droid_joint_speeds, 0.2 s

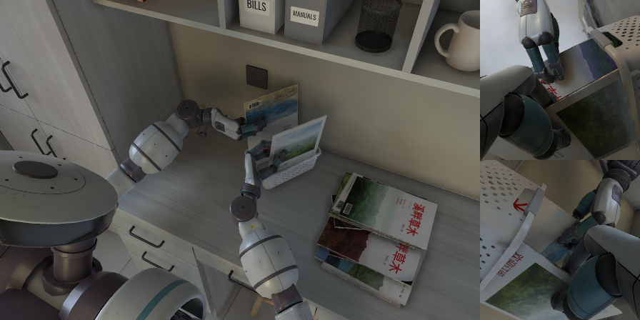R joints 55 31 -47 113 -56 -44 -3, 803 -107 188, 86 -49 16, 46 87 18, 0, tips 20 45 152, 31 62 154, 6 65 153. L joints 68 20 -24 80 112 -59 -150, 888 7 199, 76 -65 -8, 63 76 -14, 0, tips 24 -46 153, 31 -65 154, 6 -65 153. Torso joints 399. Camera -11 -457 1141, 56 35 -75, 48 -88 -5

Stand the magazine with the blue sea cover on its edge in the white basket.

[-0.03, 0.00, 0.00, 0.01, -0.03, 0.00, 0.01, 1.00, 0.000, 0.000, 0.000, 0.000, 0.000, 0.000, 0.000, 0.000, 0.000, -0.04, 0.01, 0.00, 0.07, -0.04, 0.06, 0.00, 1.00, 0.000, 0.000, 0.000, 0.000, 0.000, 0.000, 0.000, 0.000, 0.000, 0.000]
